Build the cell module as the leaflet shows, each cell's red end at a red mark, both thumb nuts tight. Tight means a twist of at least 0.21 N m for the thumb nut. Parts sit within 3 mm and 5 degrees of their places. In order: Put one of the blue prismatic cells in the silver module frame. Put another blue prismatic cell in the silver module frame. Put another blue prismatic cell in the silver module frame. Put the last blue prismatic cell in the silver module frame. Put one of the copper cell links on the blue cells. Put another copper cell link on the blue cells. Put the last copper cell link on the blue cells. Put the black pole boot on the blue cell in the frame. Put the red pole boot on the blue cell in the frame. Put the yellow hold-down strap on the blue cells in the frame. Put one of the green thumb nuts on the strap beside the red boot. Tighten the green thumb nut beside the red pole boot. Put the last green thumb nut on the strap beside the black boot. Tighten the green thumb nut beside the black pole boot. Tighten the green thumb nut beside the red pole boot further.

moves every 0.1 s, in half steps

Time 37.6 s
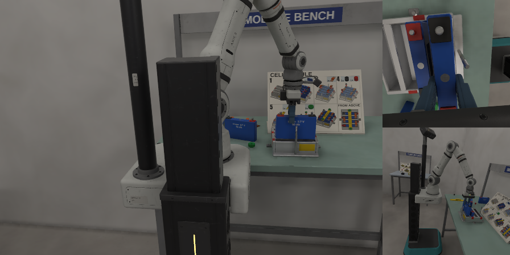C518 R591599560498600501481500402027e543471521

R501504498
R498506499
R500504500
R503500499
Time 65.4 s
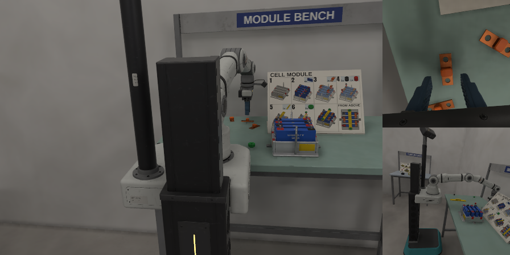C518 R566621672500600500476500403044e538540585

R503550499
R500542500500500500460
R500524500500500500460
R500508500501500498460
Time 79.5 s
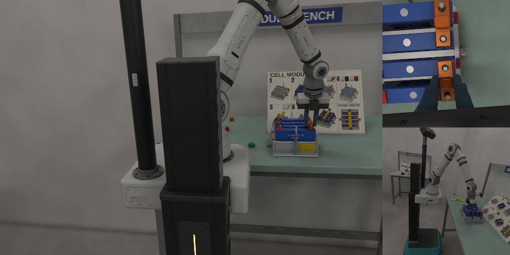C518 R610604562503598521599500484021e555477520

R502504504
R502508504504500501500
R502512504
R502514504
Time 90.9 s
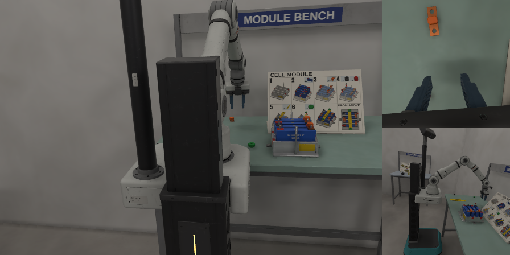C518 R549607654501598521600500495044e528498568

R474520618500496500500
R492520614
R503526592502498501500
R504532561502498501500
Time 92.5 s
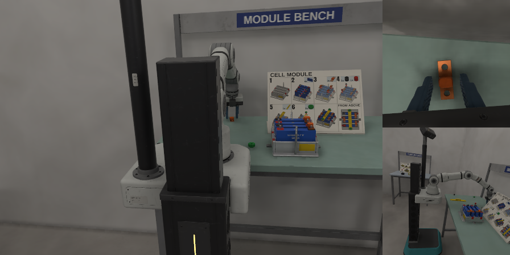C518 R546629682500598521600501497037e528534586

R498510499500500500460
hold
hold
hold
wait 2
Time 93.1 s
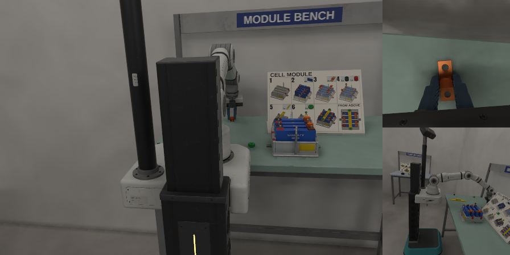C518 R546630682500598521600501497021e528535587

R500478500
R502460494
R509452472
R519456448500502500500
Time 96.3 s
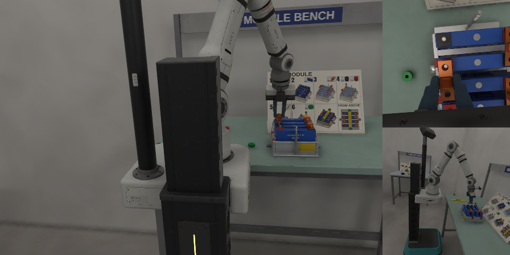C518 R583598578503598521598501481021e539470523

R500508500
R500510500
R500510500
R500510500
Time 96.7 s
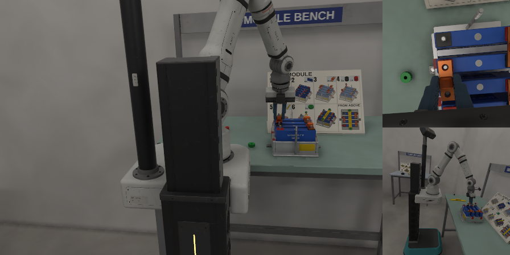C518 R583600578503598521598501481021e540471525

R500510500
R500510500
R500510500
R501510498
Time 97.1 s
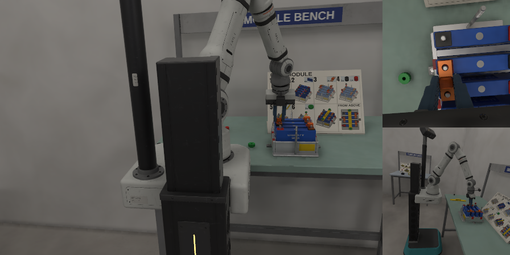C518 R583603578503598521598501481021e541472526

R501510498
R498508499
R498506499
hold
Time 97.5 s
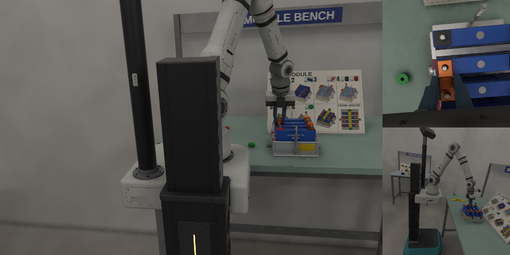C518 R584604578504598521598500481021e542472527

R500504500499500502500
hold
hold
R500500500500500500500
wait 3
R500500500500500500515
R500500500500500500509
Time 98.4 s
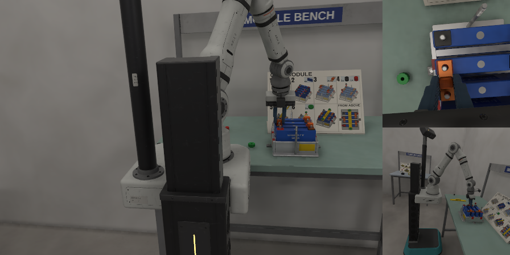C518 R584604578503598520598501482021e542473527

hold
hold
R500500500
R500480500
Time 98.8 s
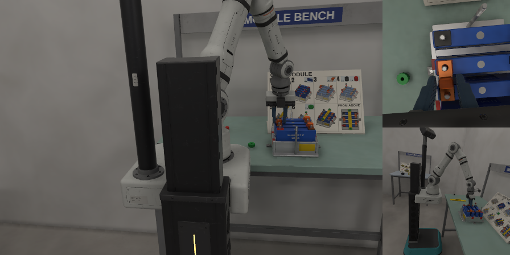C518 R584604578503598520598501482030e542473527

R497456501
R494440501
R489436502
R463458504497498501500
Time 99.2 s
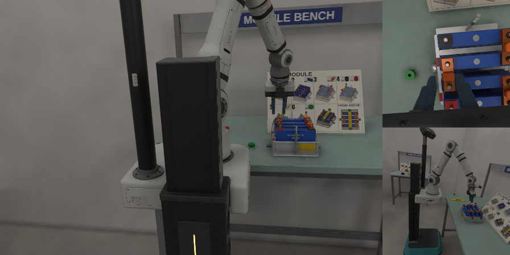C518 R582593578503598521598501481030e535468521

R429488507494498501512
R403510511494496501500
R388522511496496499500
R379524509494496501500
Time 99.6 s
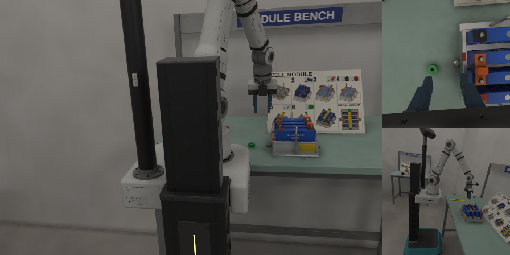C518 R563593580503599517599500484042e526466520

R376524512494496501500
R376524512494496501500
R376524512496496502500
R377524513496496502500
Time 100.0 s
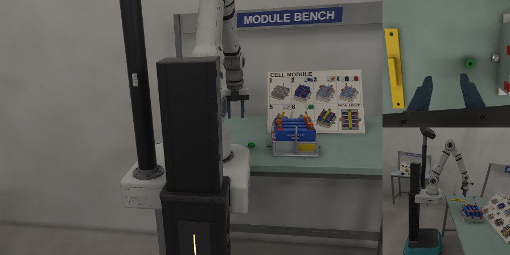C518 R540598582503599513599499486042e517465523

R377526513493496503500
R378526515493496503500
R378526515495496504500
R376526514496496502500
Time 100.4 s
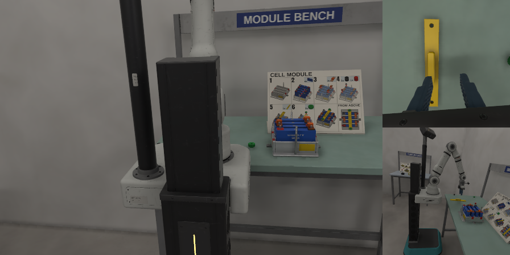C518 R510604585502600508599499489042e508467531

R376526514496496502500
R374526513493496503500
R374526513493496503500
R376526514495496504500
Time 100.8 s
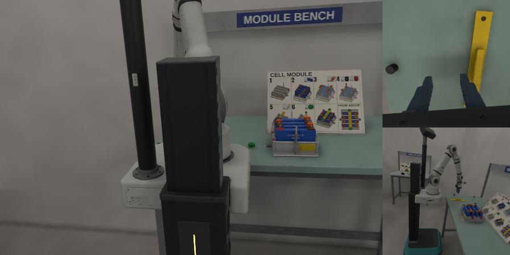C518 R483610588501600504600499492042e495472539

R379526514495496504500
R390524512
R406524510496498502500
R437524507496498502500
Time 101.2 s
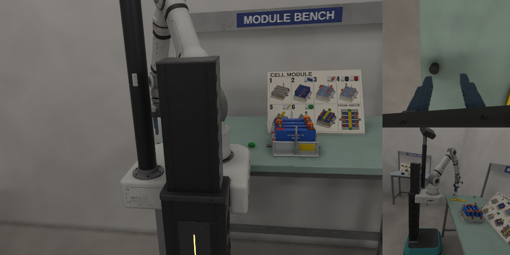C518 R460615590501600501600499495042e482478545

R468526505
R491518503
hold
R500500500
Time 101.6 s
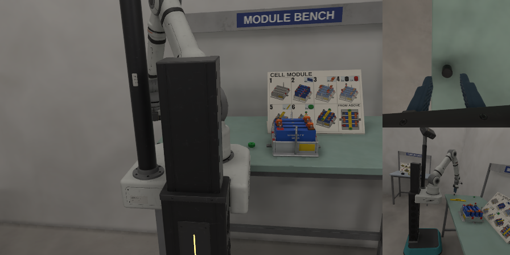C518 R456619591500600500600500495042e479481547

hold
hold
R500518500
R502538501
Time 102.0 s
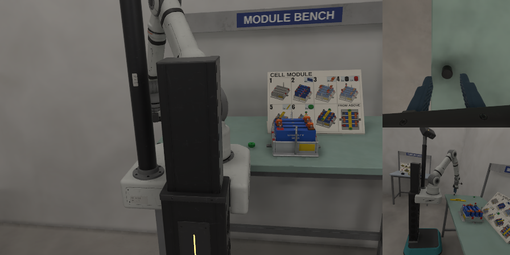C518 R456621591500600500600500495042e478482548

R502550501
R502548501500500500460
R501532498500500500460
R501514498502500501461
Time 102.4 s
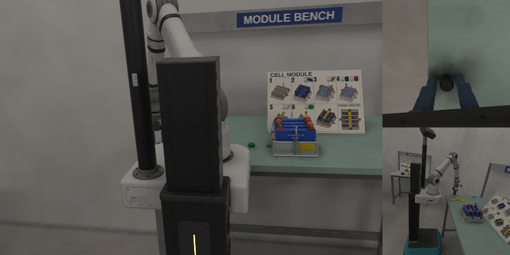C518 R456629591500600500600500495030e475488554

hold
R500500500500500500500
hold
hold
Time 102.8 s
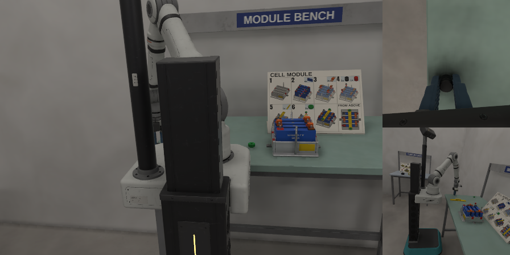C518 R456630591500600500600500495019e475488554

R501480498
R506460499
R529454500
R558460501
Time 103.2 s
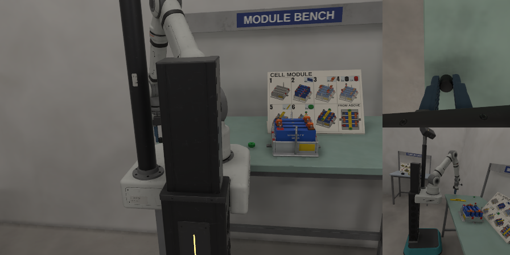C518 R460622591499600500600501495019e479483551

R588466502
R613472502
R623474502
R625474501
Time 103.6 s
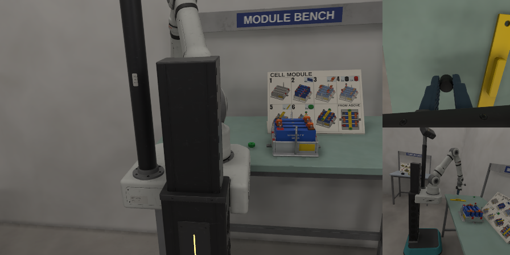C518 R484616591499600500600501495019e493477547

R625474501
R625474501
R624474503
R624474503
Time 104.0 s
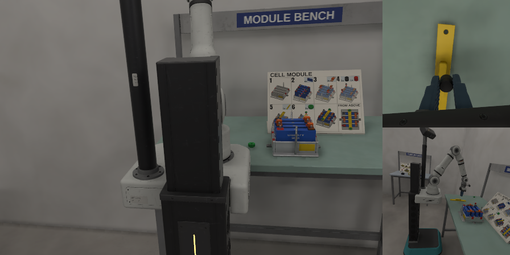C518 R511610592499600500600501495019e508474543

R623474504
R626474504
R628474505
R628474505
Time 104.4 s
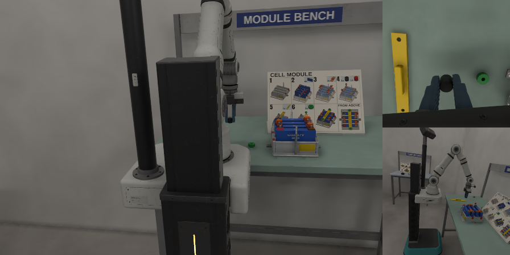C518 R535606592499600500600501495019e520472539

R628474505
R628474505
R628474505
R625474506
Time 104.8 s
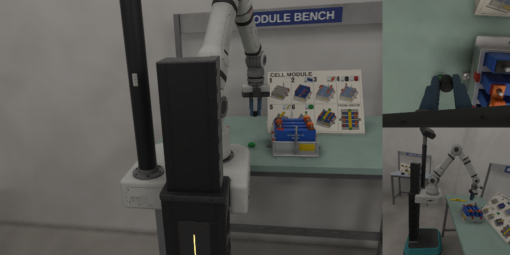C518 R565599593499600500600501495019e532474537

R620478505
R609486504
R578498503
R548508501
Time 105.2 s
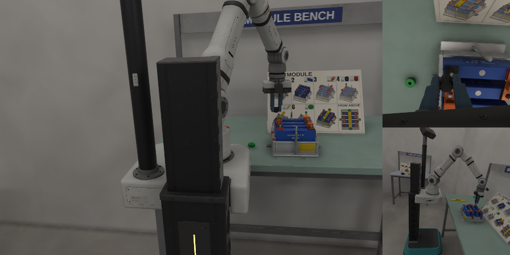C518 R585597594499600500600501495019e542478538

R520508502
hold
hold
R498500499
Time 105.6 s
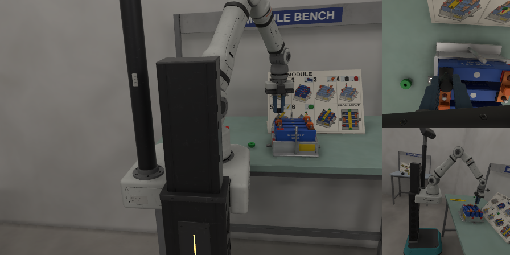C518 R587598594500600500600500495019e544479539

hold
R500502500
R498506499
R498508499
R498508499
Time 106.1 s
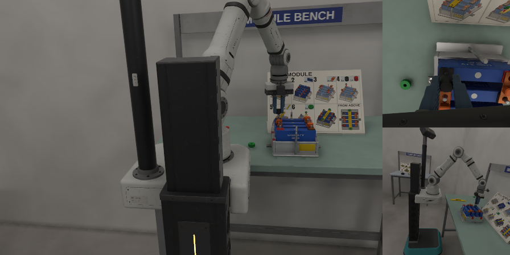C518 R587599594500600500600500495019e544479539

R498508499
R500508500
R500508500
R500508500
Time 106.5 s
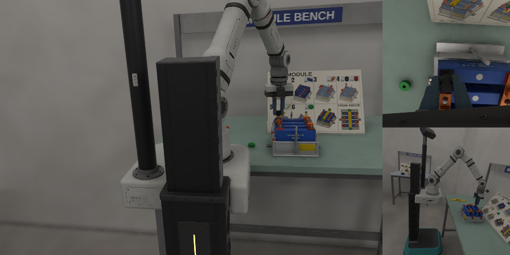C518 R587601594500600500600500495019e544480540

R500510500
R500510500
R500512500
R500510500
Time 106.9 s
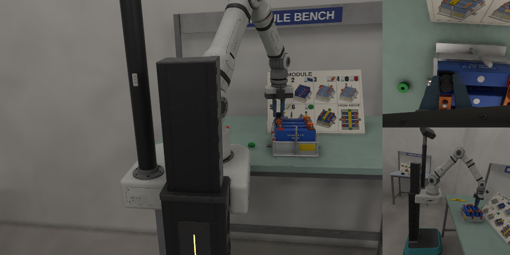C518 R587603594500600500600500495019e545481541

R498508499
R498508499
hold
hold
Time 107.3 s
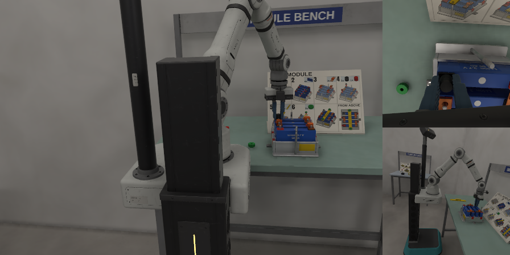C518 R587604594500600500600500495019e545481541

R500500500
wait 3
R500500500500500500514
R500500500500500500511
hold
hold
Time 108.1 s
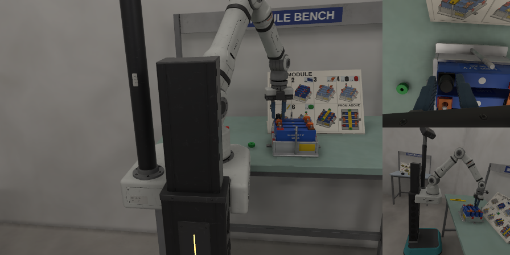C518 R587604594500600500600500495030e545482541

hold
hold
R500490500
R498468499
R498448499
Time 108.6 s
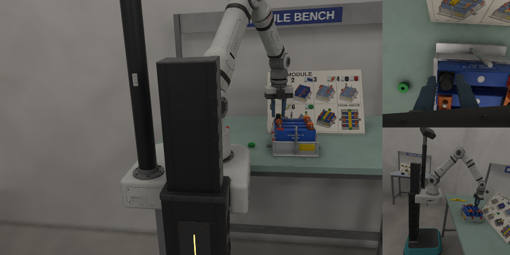C518 R586602594500600500600500495030e544480540

R496438502
R488448511
R469474527
R448504544500500500512
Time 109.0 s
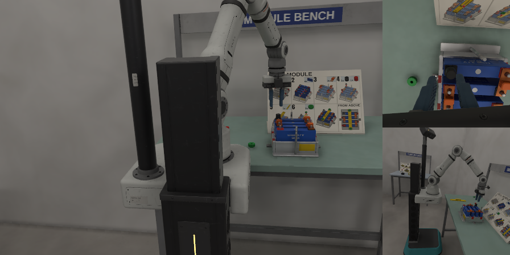C518 R583591596500600500600500495030e540477537

R429528561
R419542568
R414546572
R414546572
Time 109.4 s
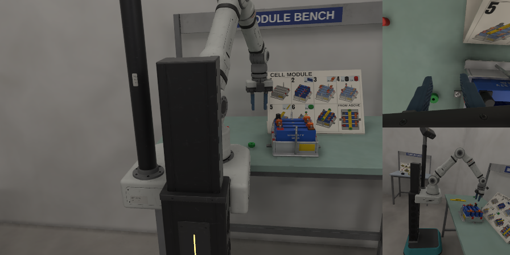C518 R567599611500600500600500495042e535481547

R412544571
R414544572
R414544572
R418544567
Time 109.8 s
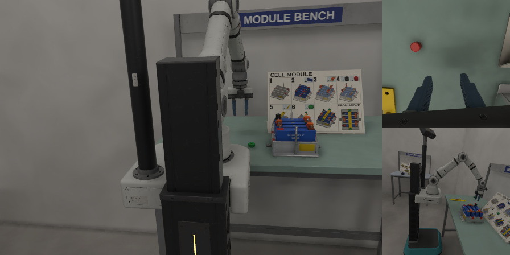C518 R548609626500600500600500495042e528489560

R428540559
R445534545
R470530526
R489522509
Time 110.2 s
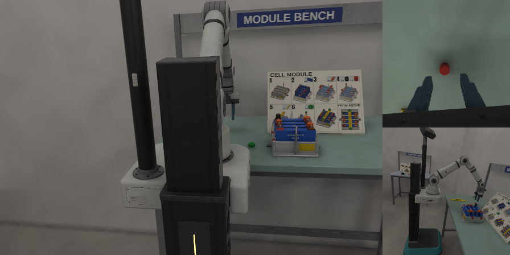C518 R536617636500600500600500495042e522497568

R497510501
R500502500
R500500500
hold
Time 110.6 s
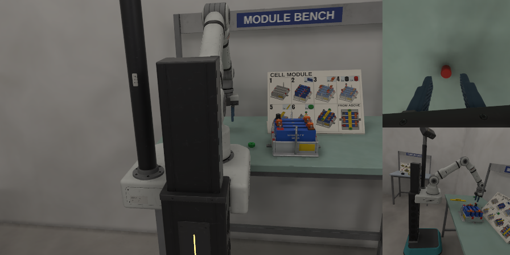C518 R535619637500600500600500495042e522498569

R500508500
R500528500
R499546502
R500550500
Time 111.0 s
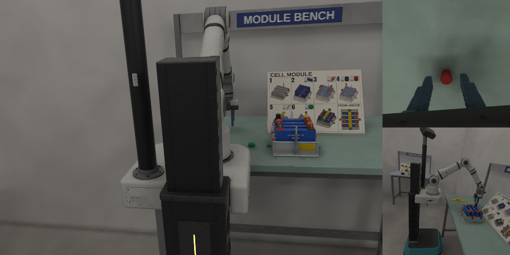C518 R535626637500600500600500495042e523501571

R500540500500500500460
R499522497500500500460
R500508500500500500460
hold
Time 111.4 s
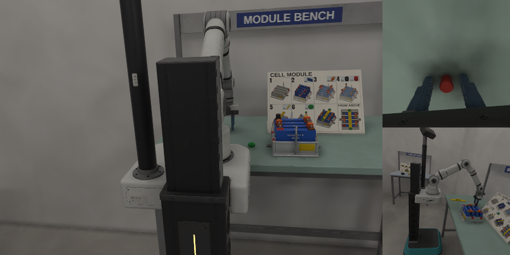C518 R535630637500600500600500495041e523504574

hold
R500498500500500500463
hold
hold
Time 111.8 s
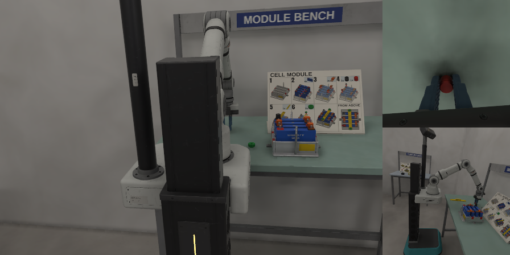C518 R535630637500600500600500495019e523504574

hold
R499480497
R503458492
R515446471
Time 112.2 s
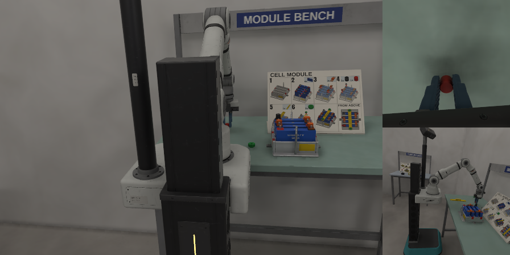C518 R536624636500600500600500495018e523501572

R533450445
R548450419
R558450402
R565452394
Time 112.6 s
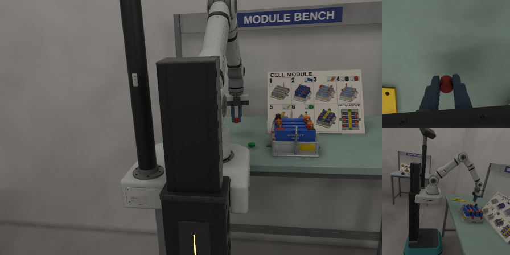C518 R547613617500600501600501495018e527488559

R566454393
R566456393
R565456392
R564454393
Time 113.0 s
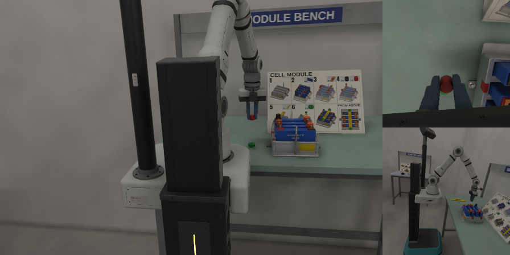C518 R561604594499600501600501495018e532477542

R565454394
R566456393
R565458394
R560468403
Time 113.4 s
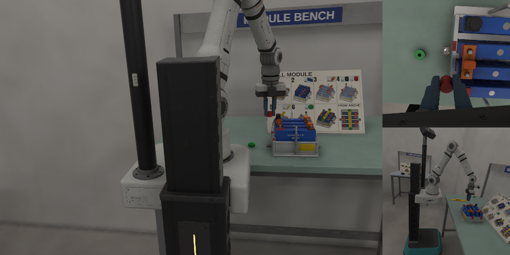C518 R573595574499600501600501495018e534469525

R549484415
R533510445
R515528474
R507524493
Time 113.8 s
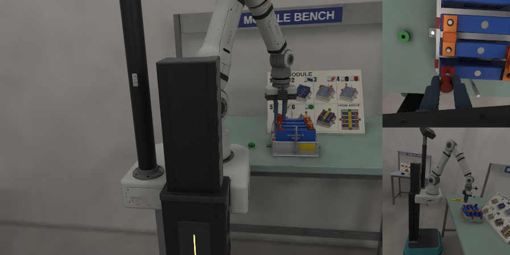C518 R580597561499600500600501495018e536468520

hold
hold
R500500500
R499502502
